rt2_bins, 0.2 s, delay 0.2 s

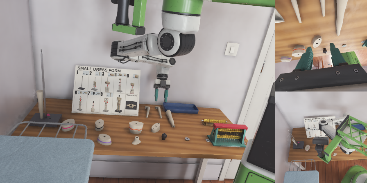R 507 -335 143, -28 37 -89, -79 -61 0, 48. Base. Camera -2 776 683, 48 -79 -38, -82 -56 10

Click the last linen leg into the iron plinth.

0 114 113 117 131 131 128 125 128 128 128
